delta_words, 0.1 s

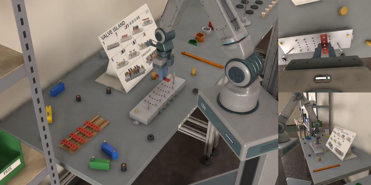R 110 1046 1462, 0 100 0, 58 0 81, 21. Base. Camera 1148, 0 62 79, 100 0 0

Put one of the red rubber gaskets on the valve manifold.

R right 31 down 3 away 22 tipaway 0 close 21 B500500500
